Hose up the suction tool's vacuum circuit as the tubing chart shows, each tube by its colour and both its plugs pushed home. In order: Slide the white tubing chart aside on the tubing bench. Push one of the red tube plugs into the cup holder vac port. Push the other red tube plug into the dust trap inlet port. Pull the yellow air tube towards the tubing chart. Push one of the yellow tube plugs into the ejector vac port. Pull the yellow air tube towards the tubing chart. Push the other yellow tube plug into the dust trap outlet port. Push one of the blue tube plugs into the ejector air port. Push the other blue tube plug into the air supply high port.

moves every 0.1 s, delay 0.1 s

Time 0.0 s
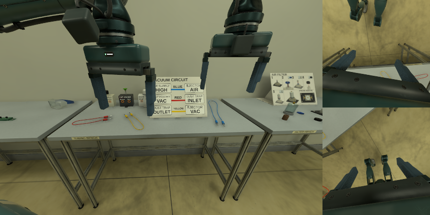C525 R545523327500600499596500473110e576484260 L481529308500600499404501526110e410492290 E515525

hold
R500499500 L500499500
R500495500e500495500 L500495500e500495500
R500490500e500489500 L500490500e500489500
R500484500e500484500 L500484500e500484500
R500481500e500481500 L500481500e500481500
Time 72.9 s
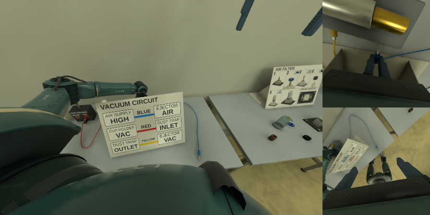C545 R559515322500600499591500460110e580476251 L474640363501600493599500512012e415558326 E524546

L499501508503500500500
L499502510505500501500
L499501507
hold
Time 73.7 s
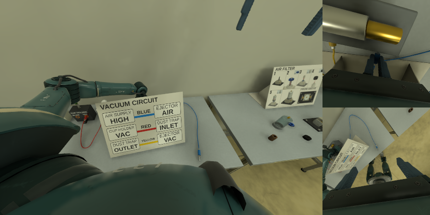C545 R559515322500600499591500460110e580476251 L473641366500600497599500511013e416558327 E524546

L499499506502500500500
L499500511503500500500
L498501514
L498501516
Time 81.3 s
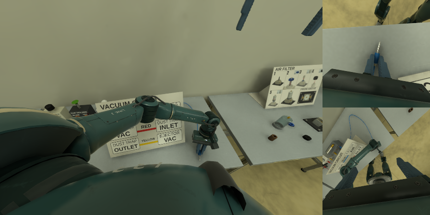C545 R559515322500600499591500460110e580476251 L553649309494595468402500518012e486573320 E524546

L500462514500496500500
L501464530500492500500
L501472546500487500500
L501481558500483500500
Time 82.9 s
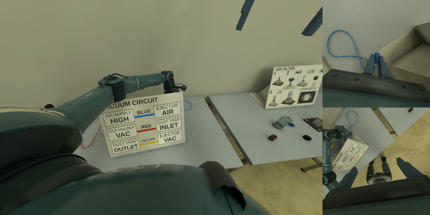C545 R559515322500600499591500460110e580476251 L519631374531594485451502413013e447561334 E524546

L443502480498477499500
L439501479498476499500
L437500479499476498500
L437499481499477499500
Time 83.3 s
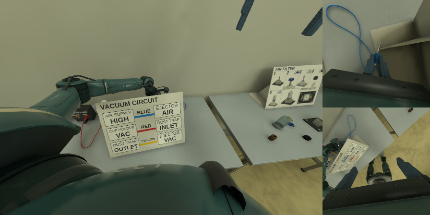C545 R559515322500600499591500460110e580476251 L495631366537593495483501401013e416559326 E524546

L436497484499477499500
L436496488498478499500
L435497490498478500500
L435496491498478500500
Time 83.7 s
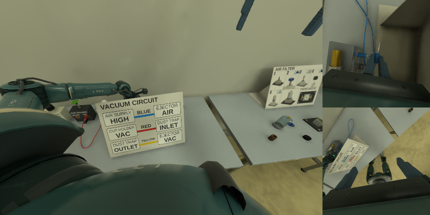C545 R559515322500600499591500460110e580476251 L468629361538593505516499401013e394552311 E524546

L436496492498478499500
L436496492498478499500
L435497492498477499500
L435498492498477499500
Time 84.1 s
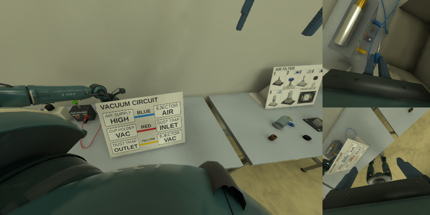C545 R559515322500600499591500460110e580476251 L441628358535592515546497411013e381542295 E524546

L435500491499477499500
L435501490501477500500e487479466
L435502489501476501500e490482468
L436502489501476501500e493485472
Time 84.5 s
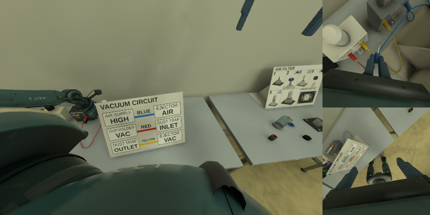C545 R559515322500600499591500460110e580476251 L414628354529592526573497432013e376534281 E524546

L435503489501476501500e495487476
L435503489502476501500
L436503490502477501500
L435504490501477501500
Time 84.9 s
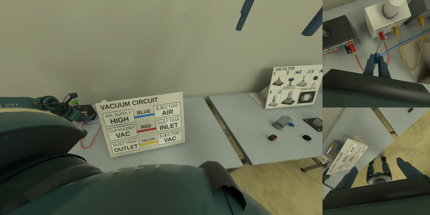C545 R559515322500600499591500460110e580476251 L386629349517592536592499461013e375529273 E524546

L435504491501477500500
L434505491501477501500
L435506491501478501500
L438509491501480501500e498515496
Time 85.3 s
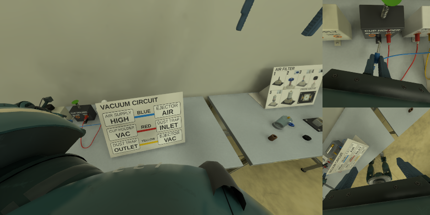C545 R559515322500600499591500460110e580476251 L359631346504591541600499492013e374530270 E524546

L443514492501483501500e498521502
L456517493501488500500e499520508
L470517495500493500500e500517509
L483512498500497501500e500511507
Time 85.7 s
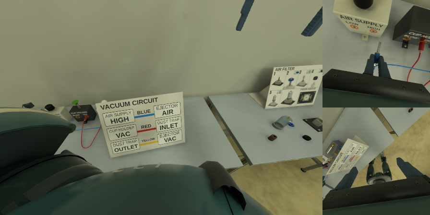C545 R559516322500600499591500460110e580476251 L341636343496591542599499510013e374537270 E524546

hold
hold
hold
hold
L498503505496500499500
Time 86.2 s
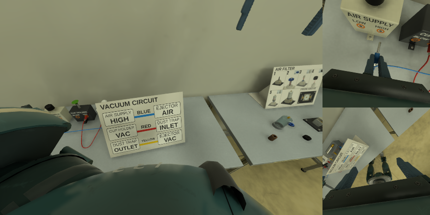C545 R559515322500600499591500460110e579476251 L338638343495591542599500512013e374540272 E524546

L496505510492500498500
L497504513492500499500
L498502511495500500500
L498501509497500500500
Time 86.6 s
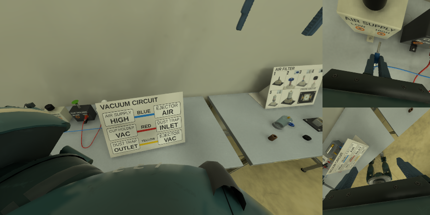C545 R559515322500600499591500460110e580476251 L337640346496594533599500512013e376542282 E524546

L498500510499500500500
L498500512
L498500512
L498499512
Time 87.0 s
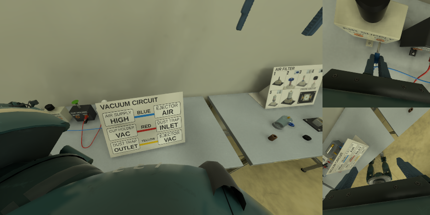C545 R559515322500600499591500460110e580476251 L336640351496595532599500512013e378543288 E524546

L498499514
L498498516
L498498517
L497498519
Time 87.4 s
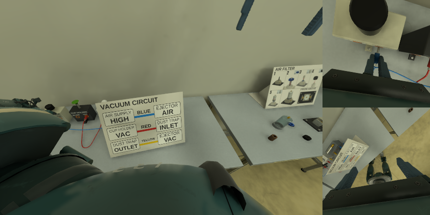C545 R559515322500600499591500460110e580476252 L336640355497595530599499511013e382545296 E524546

L497498521e509511513
L497498522
hold
hold
